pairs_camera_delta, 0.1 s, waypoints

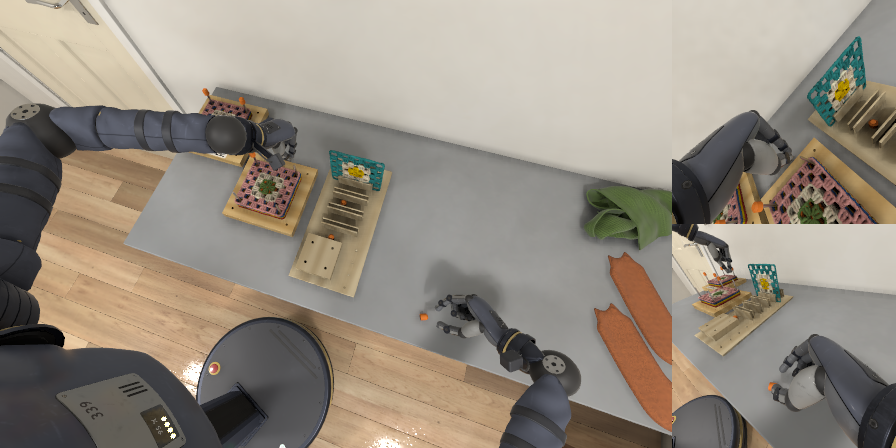R 239 207 690, -65 27 71, 2 -93 37, 11, tips 15 27 123, 16 63 124, 6 43 73, -10 41 65, -21 39 59. L -117 -175 772, 7 33 94, -60 77 -22, 0, tips 14 -42 124, 17 -51 125, 7 -45 63, -10 -43 56, -22 -42 51. Base. Camera 794, -5 -35 -93

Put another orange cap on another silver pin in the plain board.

R: position x=+3 y=+5 z=+14 rotation rx=+0.7 ry=-1.3 rz=-0.9 grip=-6 thumb thumb_x=+0 thumb_y=-4 thumb_z=+1 index index_x=+0 index_y=+8 index_z=+1 middle middle_x=+0 middle_y=+0 middle_z=+1 ring ring_x=+0 ring_y=+0 ring_z=+0 little little_x=+0 little_y=+1 little_z=+0 | L: position x=+0 y=+0 z=-1 rotation rx=-0.1 ry=+0.1 rz=+0.8 grip=+1 thumb thumb_x=+3 thumb_y=-17 thumb_z=-6 index index_x=+3 index_y=+18 index_z=-8 middle middle_x=+0 middle_y=+0 middle_z=+0 ring ring_x=+0 ring_y=+0 ring_z=+0 little little_x=+0 little_y=+0 little_z=+0 | base forward=+1 left=+0 turn_left=+0.0
